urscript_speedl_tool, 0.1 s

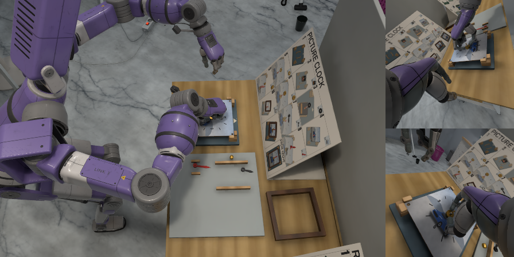R 33 1008 626, 0 100 0, 88 0 47, 9, tips 14 30 107, 18 63 108, 6 45 62, -10 43 56. L 32 965 821, 0 100 -1, -64 1 77, 16, tips 15 -25 125, 15 -68 125, 6 -43 74, -10 -41 66. Base. Camera 1043, -3 86 50, 100 4 0

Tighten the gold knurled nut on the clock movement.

speedl(in_tool([-0.002, 0.002, 0.003, -0.03, 0.01, -0.17]), a=5) # right
rq_move(221) # right
set_thumb([-0.005, -0.009, 0.000]) # right
set_index([-0.005, 0.010, 0.000]) # right
set_middle([0.000, 0.000, 0.000]) # right
set_ring([0.000, 0.000, 0.000]) # right
speedl(in_tool([0.000, 0.000, 0.000, 0.00, 0.00, 0.00]), a=5) # left
rq_move(214) # left
set_thumb([0.000, 0.000, 0.000]) # left
set_index([0.000, 0.000, 0.000]) # left
set_middle([0.000, 0.000, 0.000]) # left
set_ring([0.000, 0.000, 0.000]) # left
set_base([0.000, 0.000, 0.00])
